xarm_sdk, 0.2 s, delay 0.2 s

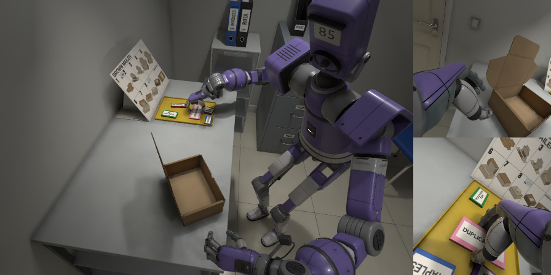R 378 -471 18, 1 -1 -100, 83 -55 1, 54, tips 14 7 124, 24 76 126, 6 76 125, -10 40 62. L 574 238 141, -6 -81 -59, -97 17 -14, 40, tips 15 -19 125, 22 -75 125, 4 -74 125, -13 -75 122. Base. Camera 740 446 805, -31 -63 -71, -92 39 4
right.set_servo_cartesian([378.2, -471.1, 18.4, 179.3, -0.1, 56.4])
right.set_gripper_position(480)
right.move_thumb(14.3, 7.0, 124.3)
right.move_index(23.9, 76.1, 125.6)
right.move_middle(6.3, 76.3, 125.1)
right.move_ring(-9.8, 40.1, 62.2)
left.set_servo_cartesian([574.3, 237.8, 141.3, -166.7, -52.8, -110.8])
left.set_gripper_position(356)
left.move_thumb(15.0, -19.2, 124.6)
left.move_index(21.5, -74.5, 125.4)
left.move_middle(4.2, -74.3, 125.1)
left.move_ring(-12.6, -75.1, 121.6)
base.move(0.0, 0.0, 0.0)

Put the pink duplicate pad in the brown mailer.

right.set_servo_cartesian([379.2, -471.8, 38.4, 179.1, 0.0, 56.4])
right.set_gripper_position(344)
right.move_thumb(15.5, 18.0, 124.3)
right.move_index(22.9, 71.3, 125.3)
right.move_middle(6.2, 72.1, 124.3)
right.move_ring(-9.8, 41.1, 57.3)
left.set_servo_cartesian([574.5, 237.5, 141.2, -166.8, -52.8, -110.7])
left.set_gripper_position(358)
left.move_thumb(15.1, -19.4, 124.6)
left.move_index(21.5, -74.7, 125.4)
left.move_middle(4.3, -73.6, 125.0)
base.move(0.0, -0.1, 0.0)
